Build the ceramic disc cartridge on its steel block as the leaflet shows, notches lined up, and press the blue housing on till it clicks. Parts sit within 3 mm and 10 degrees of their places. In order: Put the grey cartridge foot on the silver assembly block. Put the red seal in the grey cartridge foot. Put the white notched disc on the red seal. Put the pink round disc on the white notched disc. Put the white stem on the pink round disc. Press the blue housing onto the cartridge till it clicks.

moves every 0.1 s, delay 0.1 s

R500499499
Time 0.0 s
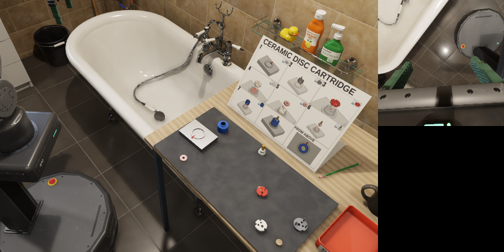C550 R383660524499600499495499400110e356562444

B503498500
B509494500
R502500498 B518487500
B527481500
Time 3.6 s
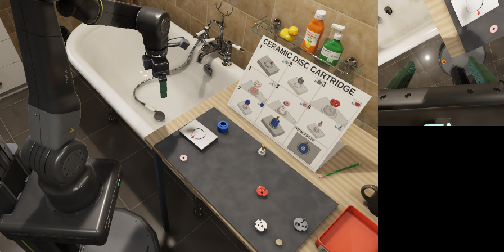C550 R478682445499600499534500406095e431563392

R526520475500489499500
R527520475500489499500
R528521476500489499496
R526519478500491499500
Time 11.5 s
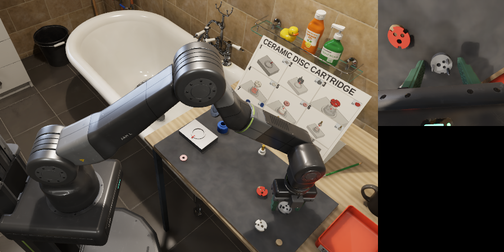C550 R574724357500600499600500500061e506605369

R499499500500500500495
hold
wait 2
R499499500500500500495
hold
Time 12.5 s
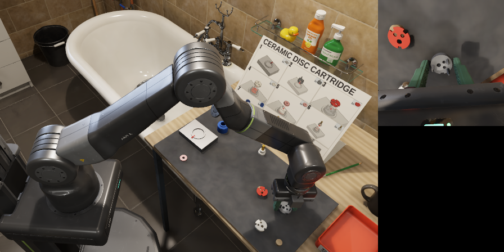C550 R574724357500600499600500500046e506605369

R499499500500500500495
hold
hold
hold
R499499499500500500495
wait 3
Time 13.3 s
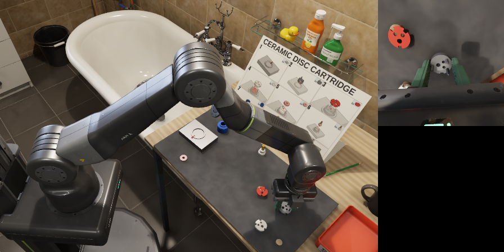C550 R574724357500600499600500500039e506605369

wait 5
R499493501
R499486501
R498477502
R495472504500501500500
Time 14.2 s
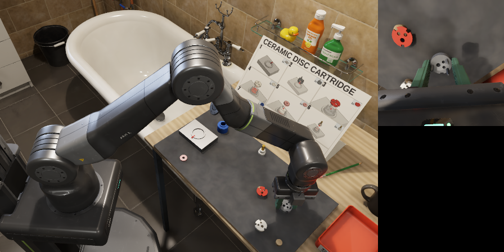C550 R574720357500600499600500500039e505603369

R486474515500505500500
R477479525500508500500
R471488530500510500500
R470496531500511500500
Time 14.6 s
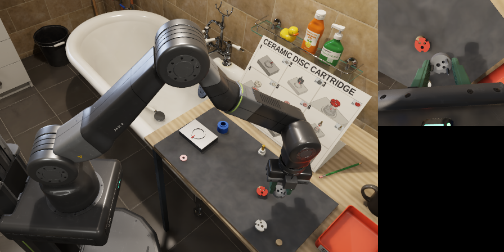C550 R567710365500600499600500491039e497594373

R470499531500511500500
R471500532500511500500
R470499533500511500500
R468498533501510500500
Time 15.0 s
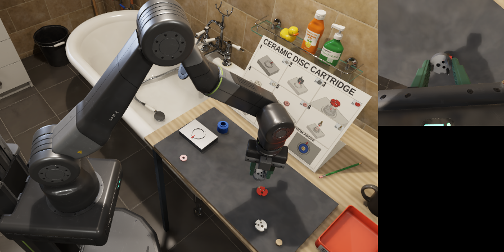C550 R554710380500600499597499474039e489587380

R468499533501510500500
R469500533500511501500
R468500533500511501500
R466499532501511500500
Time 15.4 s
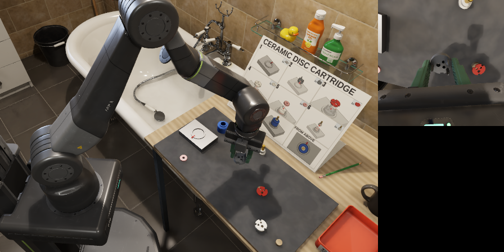C550 R541710395500600499591500458039e481583388

R466498531501511500500
R467498530500511500500
R468498532500511500500
R469498534500511500500
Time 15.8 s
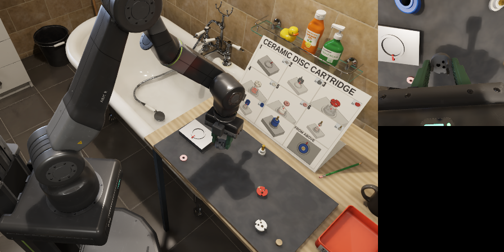C550 R526710410500600499582499443039e472579395

R469498534501511501500
R470498533501510501500
R475503526500509500500
R482509518500507500500
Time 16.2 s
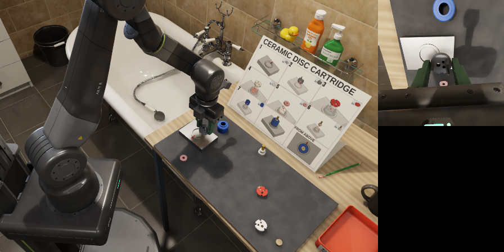C550 R513709425500600499572499431039e464577402

R490513509
R496513503501501500500
R498508500
hold
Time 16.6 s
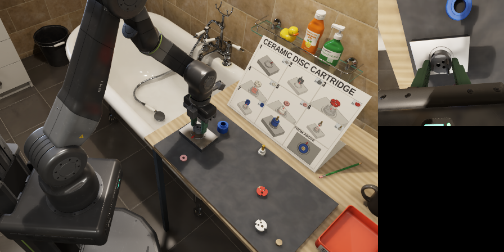C550 R510715429500600499569499427039e464579407

hold
hold
R500500499
hold
hold
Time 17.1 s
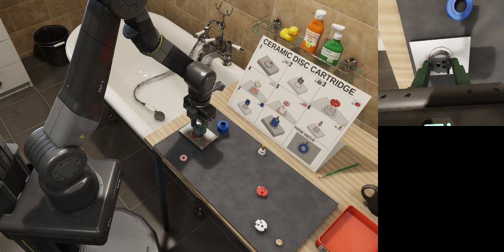C550 R510715429500600499569500427039e464579408

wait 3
R499500499
R499502499
R499503499
R499503499
R499503498
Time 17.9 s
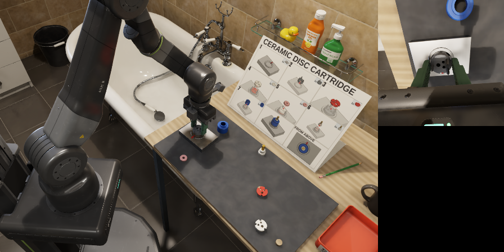C550 R510716429500600499569500427039e465580408

R500502498
R500501499
hold
hold
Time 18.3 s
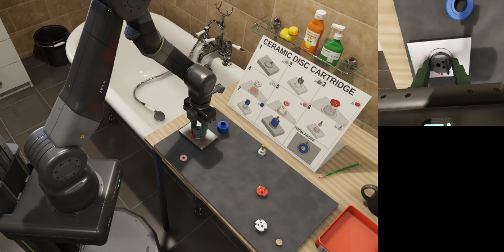C550 R510717428500600499569500427039e465580409

R499499499
hold
hold
hold
R499499498
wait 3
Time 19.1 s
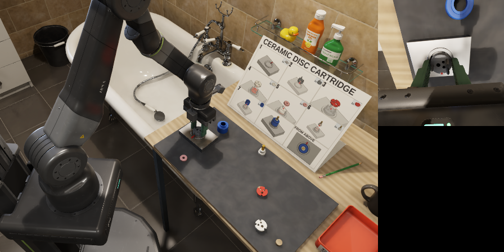C550 R510717428500600499569500427039e465580408

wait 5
R500500500
R500501500
R499503500
R498503499
R499502499
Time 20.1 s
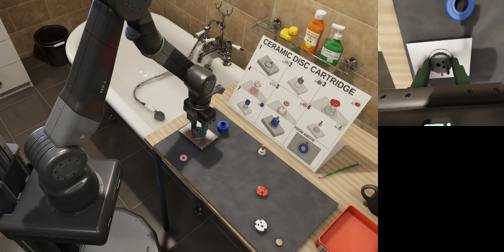C550 R510719429500600499569500427039e466581409

hold
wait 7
R499500500
R499501500500499500514
R499500499500499500513
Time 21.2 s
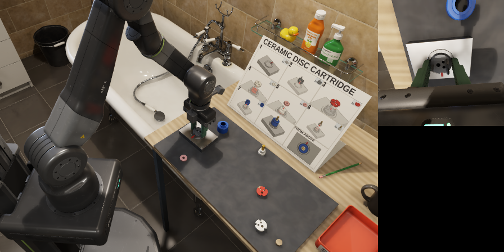C550 R510719429500600499569500427039e466581409

hold
hold
hold
hold
hold
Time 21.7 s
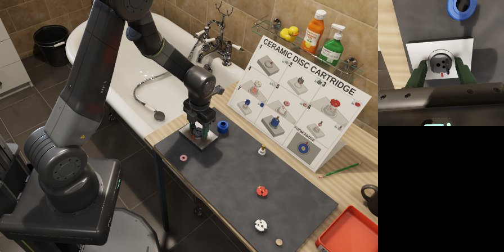C550 R510719429500600499569500428052e466581410

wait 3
R500492499
R500484499
R499476499
R501472496500499500500
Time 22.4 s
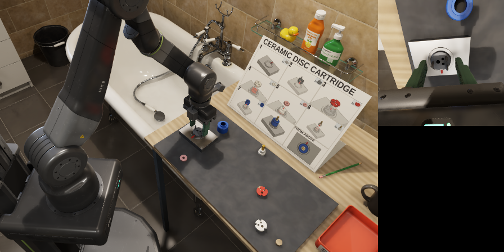C550 R510715428500600499569500428052e465580408

R511475486500495500500
R522483474500490500500
R529493467500486500500
R531500464500485500500
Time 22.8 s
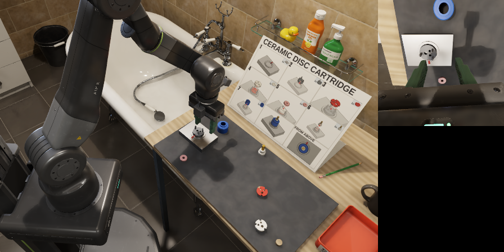C550 R516705421500600499577500436052e462575400

R531501463500485500500
R530500463500484500500
R529500464500484499500
R528501465499485499500
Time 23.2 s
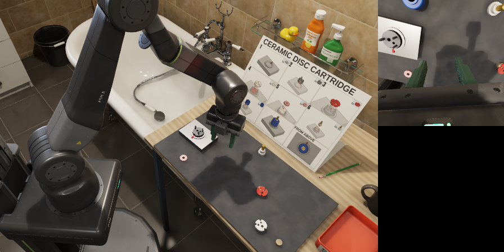C550 R530706404499600500590501456052e471577393

R528502465499485499500
R529502465500485500500
R529501466500485500500
R528501467500485499500
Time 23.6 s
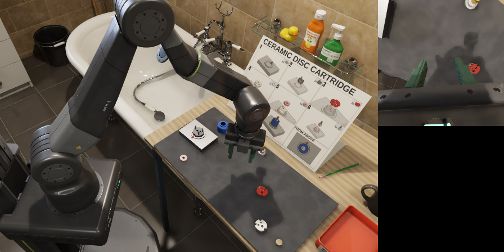C550 R543707389500600500598500478052e480581386

R528501466500485499500
R527502465499485500500
R522510472499488500500
R514518482500493499500
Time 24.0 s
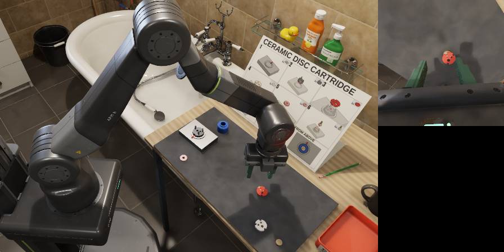C550 R556708374500600499600500501052e488586378

R506519491500497499500
R500515497
R499508500
hold
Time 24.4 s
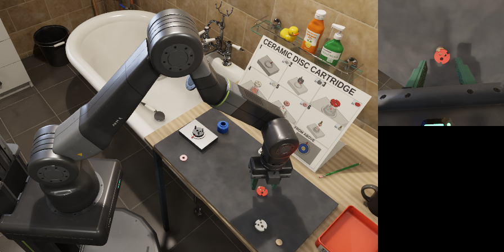C550 R558716370500600499600500505052e494591376

hold
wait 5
R499501499
R500503499
R500505500
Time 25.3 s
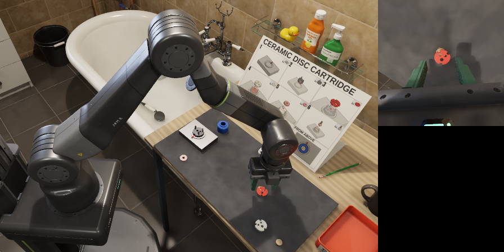C550 R558717370500600499600500505052e494592377

R500507500
R500508500
R500509501
R500509501
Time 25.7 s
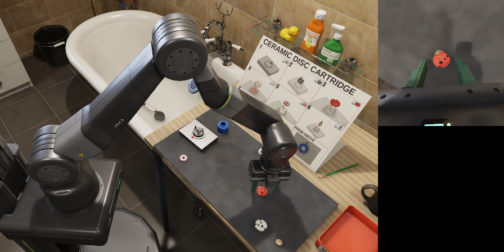C550 R559720370500600499600500505052e496594377

R501507500
R501505499
R501503499
hold
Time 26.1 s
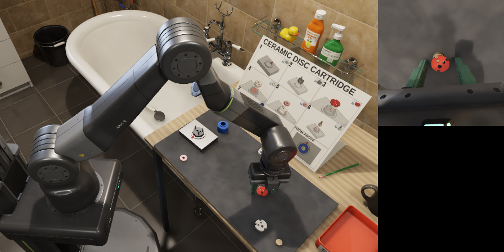C550 R559724371500600499600500505052e498596377

R499500500
R499500500
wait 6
R498498499
R497497499500500500496
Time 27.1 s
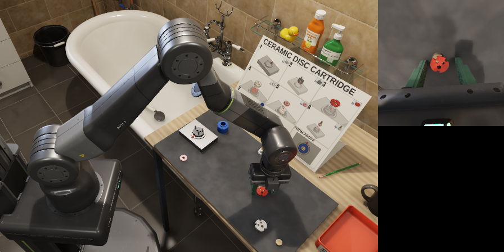C550 R560724371500600499600500505052e499596377

hold
hold
hold
hold
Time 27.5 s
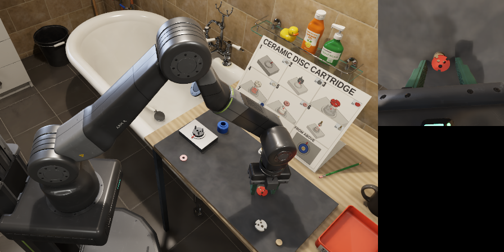C550 R559724370500600499600500505048e498596377

R499499500500500500496
hold
R499499500500500500496
hold
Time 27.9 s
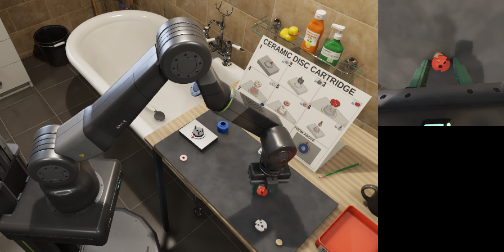C550 R559723370500600499600500505040e498596377

R499499500500500500496
hold
R499500499500500499496
hold
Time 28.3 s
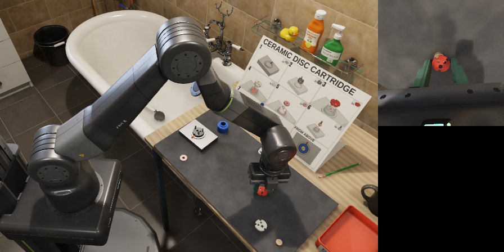C550 R559723371500600499600500505033e498596377

R499499499500500500496
hold
hold
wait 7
R499493500
